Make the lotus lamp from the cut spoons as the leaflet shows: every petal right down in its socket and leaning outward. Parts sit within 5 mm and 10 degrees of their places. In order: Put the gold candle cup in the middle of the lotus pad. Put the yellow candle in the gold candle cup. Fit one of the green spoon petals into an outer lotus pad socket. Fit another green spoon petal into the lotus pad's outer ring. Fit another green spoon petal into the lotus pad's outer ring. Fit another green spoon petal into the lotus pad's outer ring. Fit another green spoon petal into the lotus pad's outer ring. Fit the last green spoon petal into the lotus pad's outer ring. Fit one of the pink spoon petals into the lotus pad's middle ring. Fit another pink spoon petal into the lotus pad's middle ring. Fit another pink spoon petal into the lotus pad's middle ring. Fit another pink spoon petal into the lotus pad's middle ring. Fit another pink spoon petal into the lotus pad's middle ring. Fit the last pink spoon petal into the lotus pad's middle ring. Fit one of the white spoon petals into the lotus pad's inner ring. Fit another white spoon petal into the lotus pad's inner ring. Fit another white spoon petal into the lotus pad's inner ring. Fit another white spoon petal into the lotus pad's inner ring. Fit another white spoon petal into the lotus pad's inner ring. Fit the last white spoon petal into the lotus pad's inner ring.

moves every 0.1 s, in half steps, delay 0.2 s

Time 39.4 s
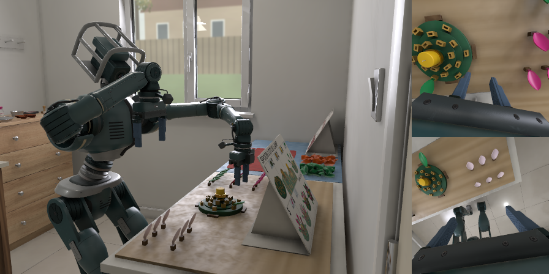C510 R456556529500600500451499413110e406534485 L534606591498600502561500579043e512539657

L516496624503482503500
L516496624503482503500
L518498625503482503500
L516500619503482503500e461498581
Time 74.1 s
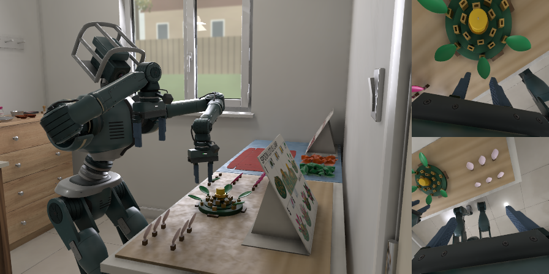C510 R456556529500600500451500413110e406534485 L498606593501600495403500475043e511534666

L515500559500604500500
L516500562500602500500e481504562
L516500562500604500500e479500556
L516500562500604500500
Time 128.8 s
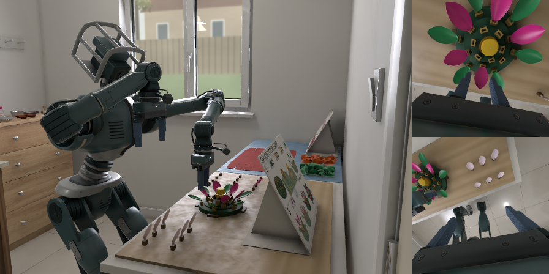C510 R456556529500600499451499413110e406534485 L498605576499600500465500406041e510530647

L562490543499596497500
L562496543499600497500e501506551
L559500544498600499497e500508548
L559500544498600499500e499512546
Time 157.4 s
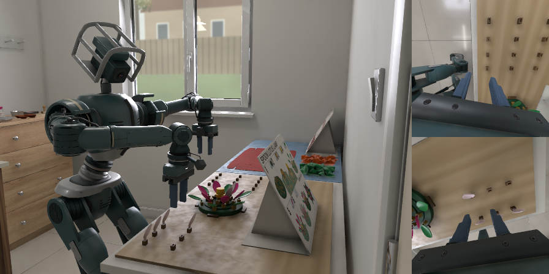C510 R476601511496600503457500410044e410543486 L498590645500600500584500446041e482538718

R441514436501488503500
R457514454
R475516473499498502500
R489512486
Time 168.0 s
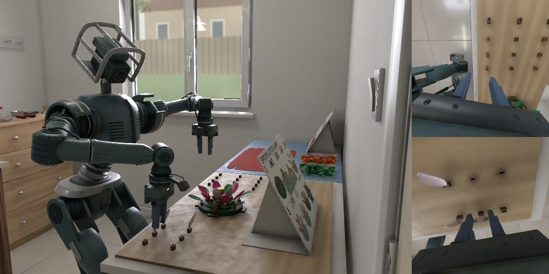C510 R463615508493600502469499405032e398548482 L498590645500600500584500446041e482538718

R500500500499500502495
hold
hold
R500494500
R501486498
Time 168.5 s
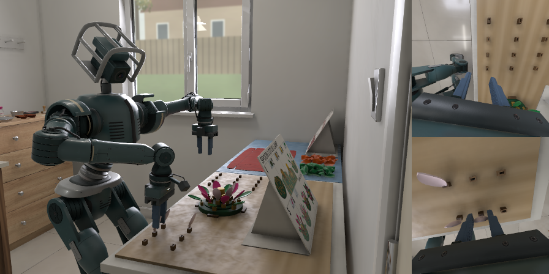C510 R463615508492600501469499405031e398548482 L498590645500600500584500446041e482538718

R503476499
R503468499500502500500
R501454503500510500500
R503442508501524498500e500472500 Le501500498
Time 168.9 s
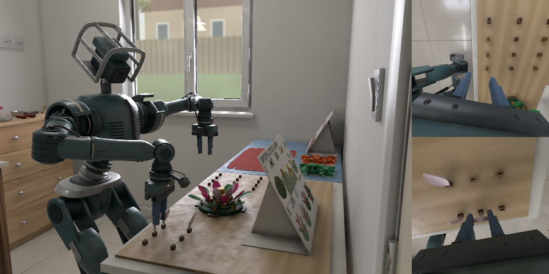C510 R464611508492600501468499405031e398547482 L498590645500600500584500446041e482538718

R516436523501550498500e515470505
R529440542500574500500e531472510
R541454560498588499500
R546468572499596497500
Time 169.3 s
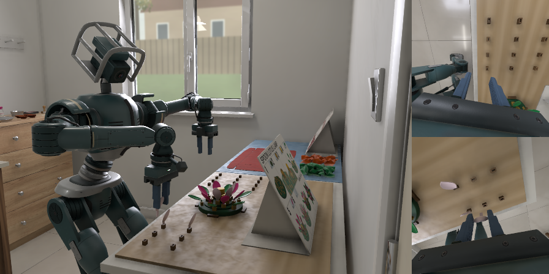C510 R466599512494600503444500417031e399542482 L498589645500600500584500446041e482538718

R550478578499598497500
R552484579498598499500
R552488579498598499500
R552490579498598499500e568478544
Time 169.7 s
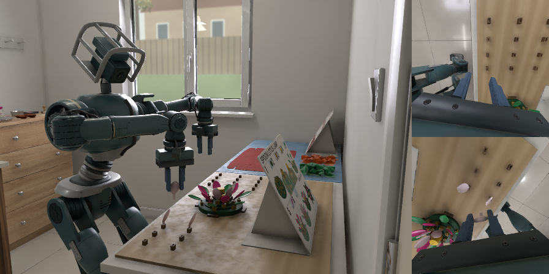C510 R476592527498600504404499473031e411538487 L498590645500600500584500446041e482538718

R552494579498598499500
R550498578497598501500
R550502578497598501500
R550504578497598501500
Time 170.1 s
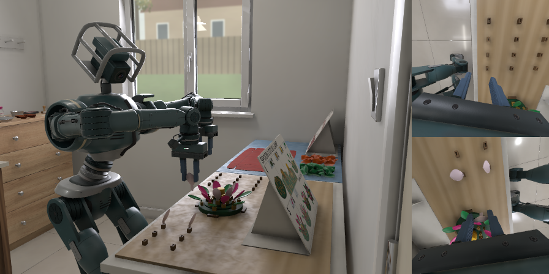C510 R488590544501600502410500544031e426534496 L498590645500600500584500446041e482538718

R547512574497594501500
R542524567499584502500
R529540548500560500500
R516548527500534500500
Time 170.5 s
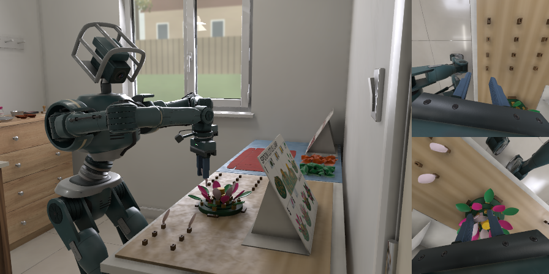C510 R498592560500600499460501592031e440533511 L498590645500600500584500446041e482538718

R507542510500516500500
R501530503
R500514500
R500506500
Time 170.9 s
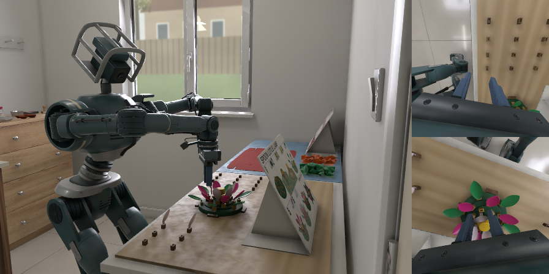C510 R502601565499600499482501598031e445537518 L498590645500600500584500446041e482538718

hold
hold
R500504500502498501500
R500506500504498502500
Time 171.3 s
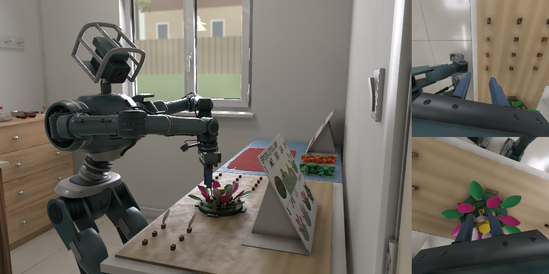C510 R502603565500600499482501598031e445538518 L498590645500600500584500446041e482538718

R501508498
R501510498
R500512500
R500514500
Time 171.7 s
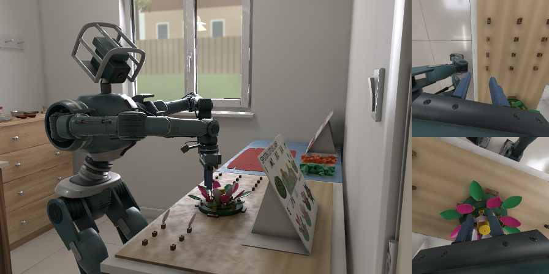C510 R502604565499600501481499598031e445539517 L498590645500600500584500446041e482538718

R500514500
R500512500
R500510500
R500508500
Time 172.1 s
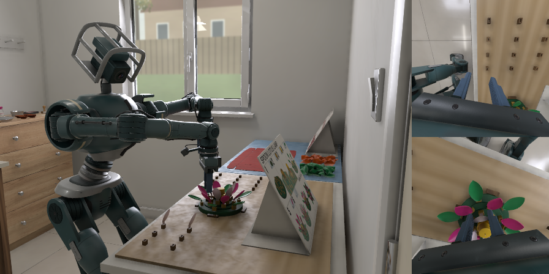C510 R502607565499600501481499598031e445541517 L498590645500600500584500446041e482538718

hold
hold
hold
R500500500500500500514
R500500500500500500505
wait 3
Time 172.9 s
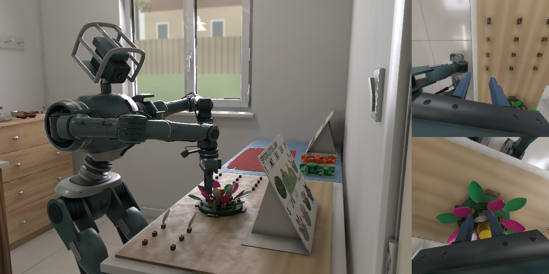C510 R502608565499600501481499598031e446542517 L498590645500600500584500446041e482538718

hold
R500496500
R500490500
R500480500
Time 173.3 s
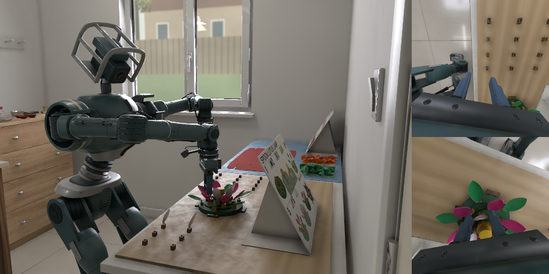C510 R502608565499600501481499598036e446542517 L498590645500600500584500446041e482538718

R500470500
R496462494500494500500
R491460487500486500500
R481468474500464500500
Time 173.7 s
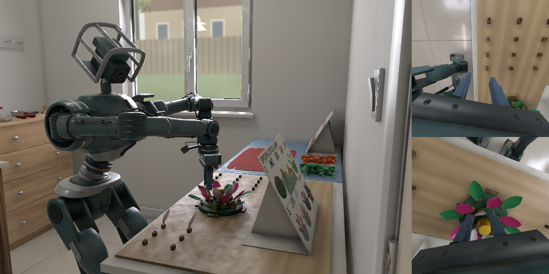C510 R502603565499600501481499598036e445540517 L498590645500600500584500446041e482538718

R471484458501432498500
R464496449502408496508
R462502448502398496500
R463504450501396498500e456504451
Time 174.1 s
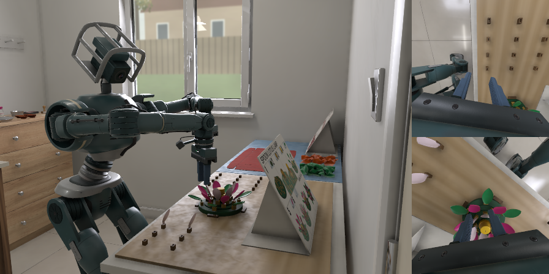C510 R497597558500600501447499585036e441537511 L498590645500600500584500446041e482538718

R463506450501396498500e456502456
R463508450503394499500e454504457
R462510452503394499500
R462510452502394501500
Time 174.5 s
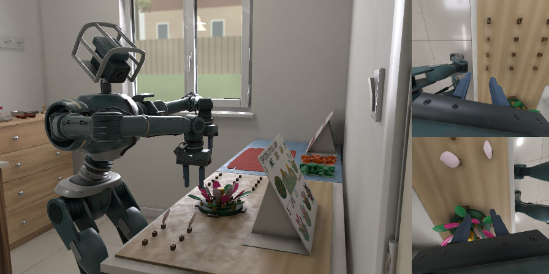C510 R488598547501600502403500523044e431538501 L498590645500600500584500446041e482538718

R461510449502394501500
R461508449504396502500
R461510449504396502500
R459512446501404503500
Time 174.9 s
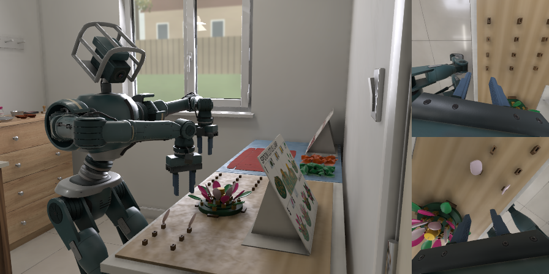C510 R480600537498600504415500447044e422540493 L498590645500600500584500446041e482538718

R458516443501422503500
R462518452501448503500
R477518470
R490514484498494499500
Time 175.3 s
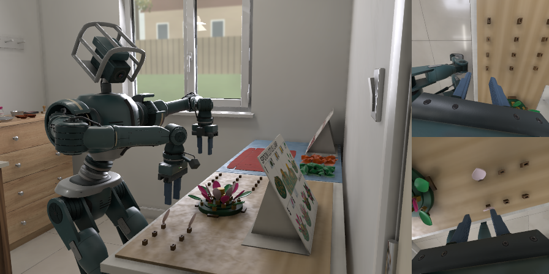C510 R471603525494600503463501407044e412543487 L498590645500600500584500446041e482538718

R496508494
R498502499500500500500
hold
hold
